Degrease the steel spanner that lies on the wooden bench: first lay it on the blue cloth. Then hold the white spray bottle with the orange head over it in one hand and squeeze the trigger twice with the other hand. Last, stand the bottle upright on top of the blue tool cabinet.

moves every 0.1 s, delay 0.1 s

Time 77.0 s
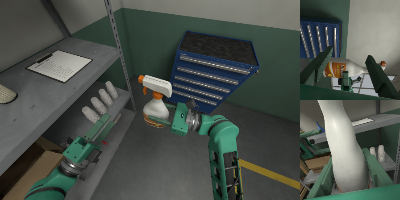C556 R500589298406508534535500594055e569626192 L464587288546500589514401492077e460620147

B569477469
B569477469
B570477469
B571477469
B572477468
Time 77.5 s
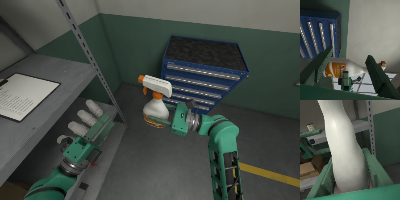C556 R500589298406508534535500594055e569626192 L464587288546500589514401492077e460620147

B573476467
B572476468
B572476468
B571477468
B571477469
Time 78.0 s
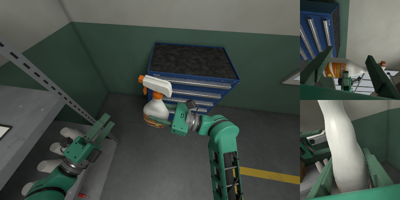C556 R500589298406508534535500594055e569626192 L464587288546500589514401492077e460620147

B570477469
B568478470
B566478470
B565479471
B565479471
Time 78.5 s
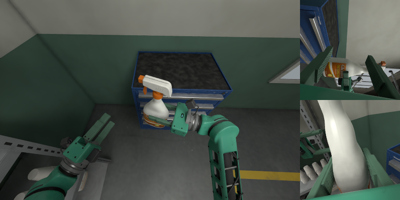C556 R500589298406508534535500594055e569626192 L464587288546500589514401492077e460620147

B562480473
B560481474
B557482475
B554482476
B552483476
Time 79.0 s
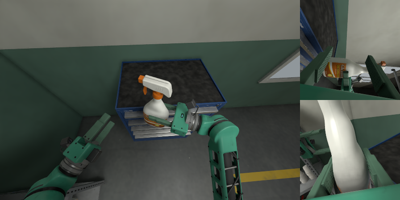C556 R500589298406508534535500594055e569626192 L464587288546500589514401492077e460620147

B548485478
B545486480
B543487482
B539488483
B535489484
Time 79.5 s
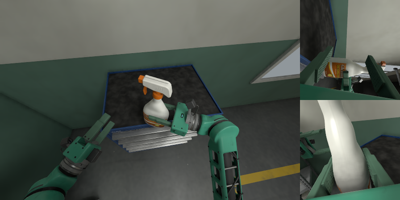C556 R500589298406508534535500594055e569626192 L464587288546500589514401492077e460620147

B531490486
B527491488
B523493490
B520494491
B516495493
